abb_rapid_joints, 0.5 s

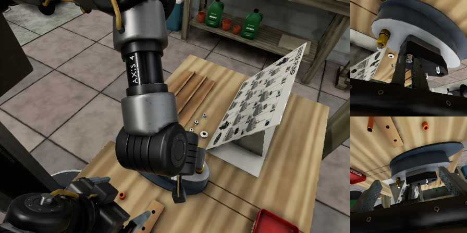R joints 87 27 -97 119 -48 -16 102, 469 -9 992, 17 56 -81, -96 29 0, 110. L joints 104 -9 -138 77 -73 24 -95, 544 159 948, -6 47 -88, -99 -12 0, 12. Torso joints 788. Base. Camera 602 -128 1468, -18 61 -77, 94 34 5
T_ROB_R: MoveAbsJ [87.2,26.6,-97.3,118.8,-48.2,-16.2,101.9], vmax, fine, tool0;
T_ROB_R: g_MoveTo 109.9;
T_ROB_L: MoveAbsJ [103.8,-9.3,-138.4,77.4,-72.9,24.0,-95.0], vmax, fine, tool0;
T_ROB_L: g_MoveTo 12.1;
Set_torso [787.8];
Set_base [0.0,0.0,0.0];

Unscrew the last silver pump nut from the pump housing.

T_ROB_L: MoveAbsJ [99.8,-9.2,-138.0,64.2,-78.7,34.6,-86.2], vmax, fine, tool0;
T_ROB_L: g_MoveTo 0.1;
